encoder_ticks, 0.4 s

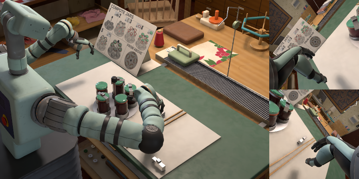R joints 59 71 -60 117 69 -68 72, 501 -221 134, 1 1 -100, 97 25 1, 33, tips 13 16 105, 18 62 105, 3 62 105. L joints 28 47 2 111 79 -109 53, 508 340 175, 0 0 -100, -100 8 0, 72, tips 13 3 104, 18 -82 105, 4 -81 105. Torso joints 259. Base. Camera -345 -1130 1195, 50 63 -60, 77 -63 -1
2715,2859,1365,3380,2829,1276,2872,33,13,16,105,18,62,105,3,62,105,2369,2580,2066,3311,2947,804,2647,72,13,3,104,18,-82,105,4,-81,105,259,0,0,2048

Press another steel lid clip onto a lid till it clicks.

2582,3048,1395,3494,2758,1370,2935,33,13,16,105,18,62,106,3,61,105,2369,2580,2065,3311,2946,803,2648,73,13,3,104,18,-82,105,4,-82,105,259,0,0,2048
